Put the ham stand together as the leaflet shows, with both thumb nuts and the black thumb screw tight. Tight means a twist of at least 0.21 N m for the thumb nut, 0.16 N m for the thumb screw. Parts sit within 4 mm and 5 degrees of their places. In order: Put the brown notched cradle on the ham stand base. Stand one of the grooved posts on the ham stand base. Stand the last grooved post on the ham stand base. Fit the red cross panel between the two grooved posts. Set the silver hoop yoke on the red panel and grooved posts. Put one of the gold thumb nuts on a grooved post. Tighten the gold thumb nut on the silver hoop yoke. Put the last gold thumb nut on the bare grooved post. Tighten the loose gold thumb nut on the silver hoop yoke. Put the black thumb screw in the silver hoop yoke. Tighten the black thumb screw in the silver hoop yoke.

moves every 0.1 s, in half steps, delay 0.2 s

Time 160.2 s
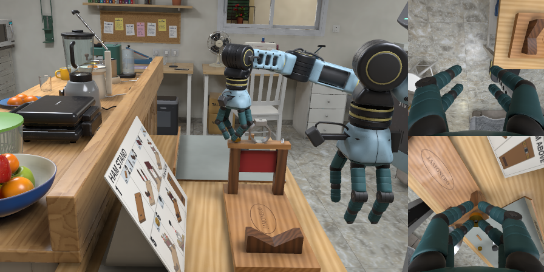C519 R523589518498600495415501552006t519489631i519511631m481512631r481489631e578545568 L564572389501600499496502600046t519531631i519469631m481469631r481531631e631552379

R488508521500648500500
R491506524500656500500m500499501
R496506528499658502500
R504506528499660502500m500499501r500499501
R509506527499660502500
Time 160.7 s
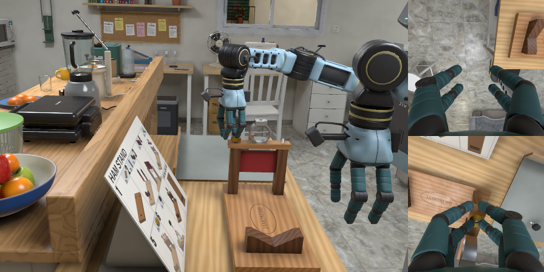C519 R523589521495600498482501598006t519489631i519511631m481511631r481489631e578543568 L564572389501600498496502600046t519531631i519469631m481469631r481531631e631552379

R514506525498660499500
R515504521498652499500
R514498516500612500500
R508492509500560500500
R499490502502490501500m500502501
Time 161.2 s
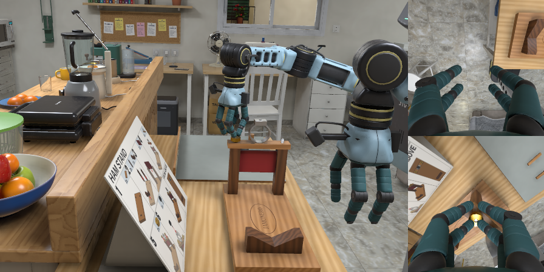C519 R526590522495600503576502565006t519489631i519511631m481509631r481489631e579542574 L564572389501600499496501600046t519531631i519469631m481469631r481531631e631552379

R493492494500432500500
R493496488500392500500m500501500
R492498483500374500500
R493498481500368500500
R497500482502366501500
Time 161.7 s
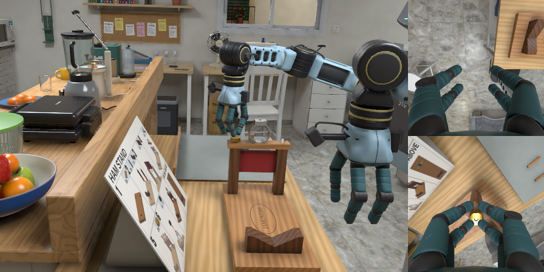C519 R525588522494600502560502580006t519489631i519511631m481511632r481488631e579542573 L564572389501600498496502600046t519531631i519469631m481469631r481531631e632552379

R501500482499366502500
R503500482499372502500
R503498488499406502500
R504498495500446500500
hold
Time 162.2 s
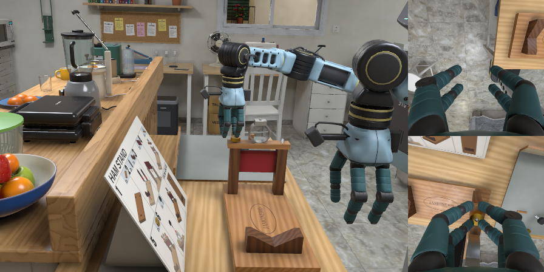C519 R523588520494600497476501597006t519489631i519511631m481511631r481488632e578544569 L564572389501600498496502600046t519531631i519469631m481469631r481531631e632552379

hold
hold
hold
Rt499494500i500506501m500506500r500495500
Rt499487500i500514501m500513500r500487500
Ri500513500
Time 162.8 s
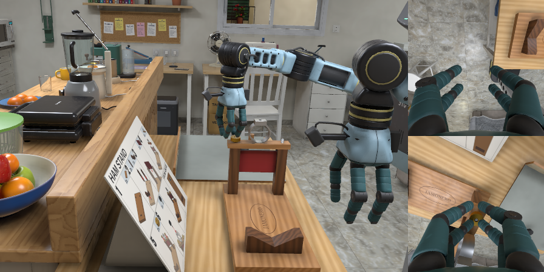C519 R522588520495600496461501592006t519489631i519511631m481511631r481488632e578544568 L564572389501600499496502600046t519531631i519469631m481469631r481531631e632552379

Rt500492500
hold
hold
R505500504
R517500507
R526502512e504492530
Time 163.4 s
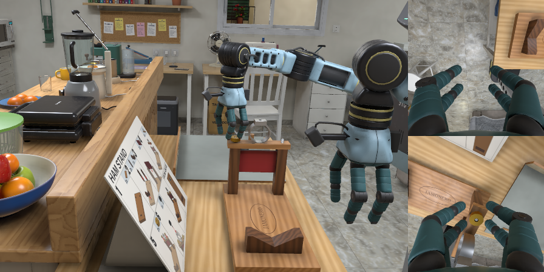C519 R522588520495600497461501592032t518476631i519524631m481524631r481476632e578544568 L564572389501600499496502600046t519531631i519469631m481469631r481531631e632552379

R529508515e505494535
R526516512
R518522509
R511522505
R505518504
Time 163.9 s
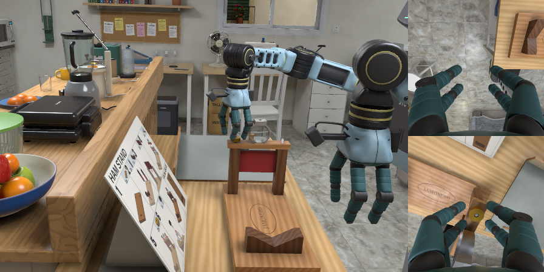C519 R526590522494600497461501592033t518476631i519525631m481524631r481476632e579543573 L564572389501600498496502600046t519531631i519469631m481469631r481531631e632552379

hold
hold
hold
hold
R501498502t500506500i500495500m500494500r500506500
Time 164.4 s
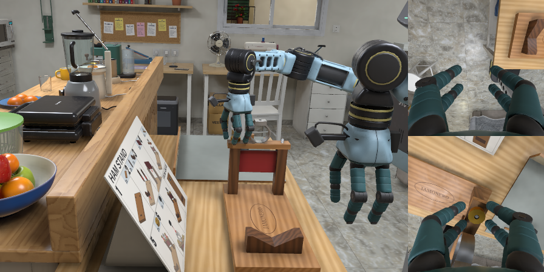C519 R527593522495600497461501592033t518476631i519525631m481524631r481475632e579544575 L564572389501600499496502600046t519531631i519469631m481469631r481531631e632552379

R501496502
R501496504i500495500m500494500r500501500
Rt500506500i500495500m500494500r500499499
Rt500506500i500495500m500494500
Rt500506500i500495500m500494500
Rt500506500i500495500m500494500
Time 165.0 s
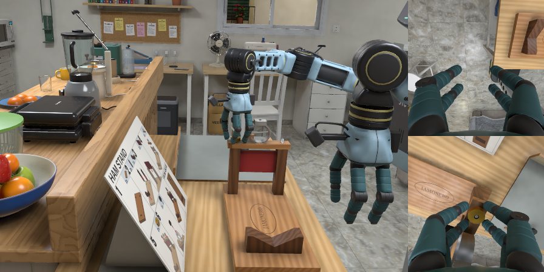C519 R527593522495600497461501592021t518482631i519519631m481518631r481478632e579544574 L564572389501600499496502600046t519531631i519469631m481469631r481531631e632552379

Rt500506500i500495500m500494500
Rt500506500i500495500m500494500
Rt500506499i500495500m500493499
Ri500495500
Rt500504499i500495500m500494499
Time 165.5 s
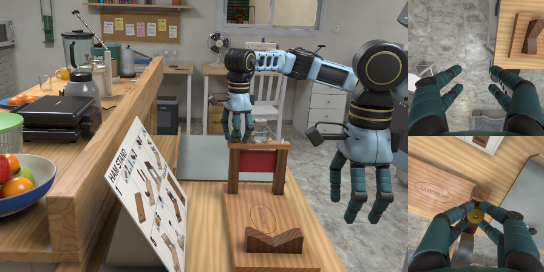C519 R526592522495600497461501592005t518491632i519512631m481511632r481477631e579544575 L564572389501600499496502600046t519531631i519469631m481469631r481531631e632552379

Ri500495500
Rt500506498i500493497m500490496r500507499
Rt500515492i500480488m500476486r500522492
Rt500524486i500469478m500465476r500534484
Rt499524484i500468476m500466474r500532482
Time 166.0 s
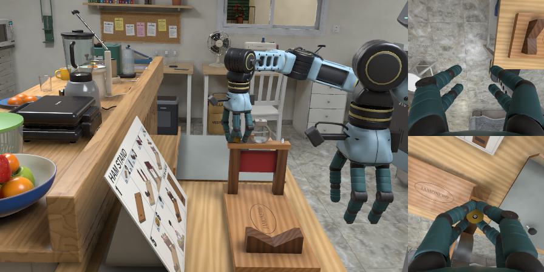C519 R526592522495600497461501592000t519493632i519507631m481507632r481479631e579544574 L564572389501600499496502600046t519531631i519469631m481469631r481531631e632552379

R504496501i500471479m500471477r500526485
Rt498522486m500477481
R504496501500504500500t497519489i500475483m500482487r500523488
R503498503500528500500t497519488i500472480m500481486r500525486
R503498503500554500500t497519488i500469477m500480484r500527484
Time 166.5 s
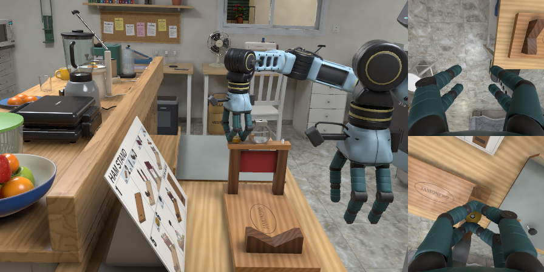C519 R526593522495600497461501592000t521499629i519504630m481493625r481487629e579544574 L564572389501600499496502600046t519531631i519469631m481469631r481531631e632552379

R503500503499574502500i500467475m500479483r500528483
R503500503499576502500t497520487
R501498502499556502500
hold
hold
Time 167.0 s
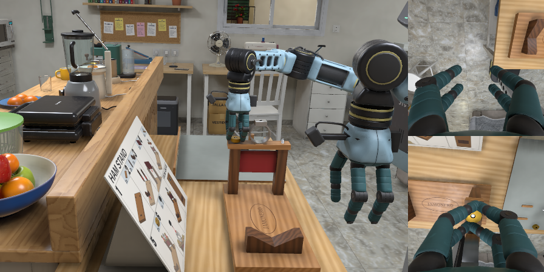C519 R528593522493600499497501600000t521500629i519505631m481493625r481487629e579544575 L564572389501600499496502600046t519531631i519469631m481469631r481531631e632552379

R502500501
hold
hold
hold
R501498502498520499500
R501498502498538499500
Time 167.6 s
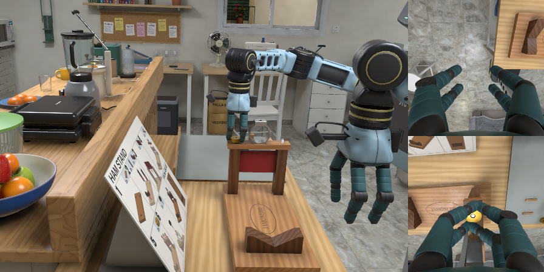C519 R528593521493600499506501600000t521500629i519505631m481493625r481487629e579544575 L564572389501600498496502600046t519531631i519469631m481469631r481531631e632552379

R501498502500536500500
R501500502500524500500t497517489i500466474
Rt498515491i500468477m500482486r500525485
Rt498517489i500466474m500480483r500528483
hold
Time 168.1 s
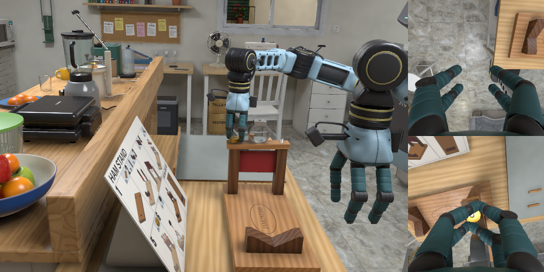C519 R528592521493600500523502597000t521502627i519506631m481493625r481487629e579543575 L564572389501600499496502600046t519531631i519469631m481469631r481531631e632552379

hold
R501492502t498513491i500469478m500483487r500525485
R503484503t499498498i500487490m500501498r500512494
R503480503t499480503i500510498m500524505r500495500
R503478503t499480504i500519500m500531506r500488502
R503480503t499479504
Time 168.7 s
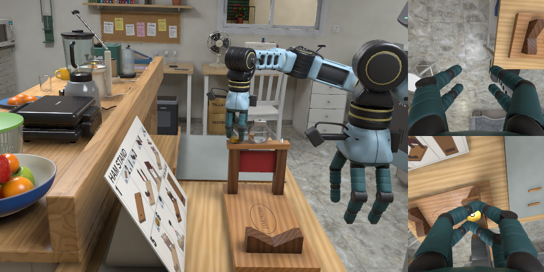C519 R528591521493600500524502597000t521500627i519506630m481494625r481488629e579543575 L563572389501600499496502600046t519531631i519469631m481469631r481531631e632552379

R502484501500494500500t499488501
R499490498500462500500m500507501
R493496494500426500500t499497500
R490498491500396500500
R489500488500382500500
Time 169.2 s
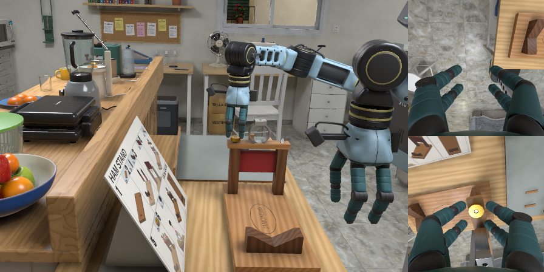C519 R528588521493600499514502599032t519476631i519524631m481523631r481476631e579542574 L564572389501600498496502600046t519531631i519469631m481469631r481531631e632552379

R489498488500376500500
R489498487499380502500
R492498491499412502500
hold
hold
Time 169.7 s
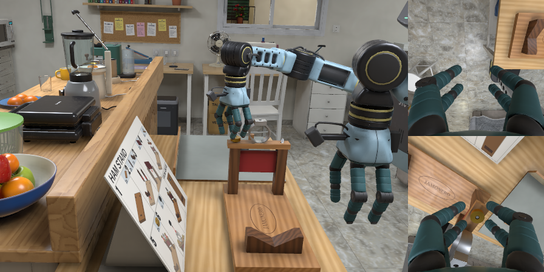C519 R523588519496600495440502580033t519475631i519525631m481524631r481476631e578543569 L564572389501600498496502600046t519531631i519469631m481469631r481531631e632552379

hold
R503500503500498500500
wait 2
R504502501t500505500i500494500m500494500r500506500
Rt500511500i500488500m500488500r500512500
R504502501t500511500i500488500m500488500
